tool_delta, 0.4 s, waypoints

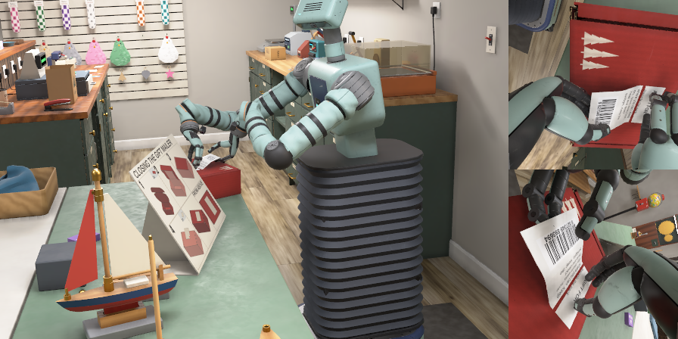R -237 565 2165, -27 94 -22, 53 -5 -85, 28, tips 12 19 105, 17 59 106, 3 60 105. L -168 543 2210, -95 29 15, -31 -94 -14, 15, tips 13 -26 105, 18 -53 105, 3 -54 105. Base. Camera 664, -1 26 96, 100 4 0

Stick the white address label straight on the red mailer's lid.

R501498506500500500502t505499500i500501500m500500500 L500499499500500500501t500500500i500500500m500500500 B500500500
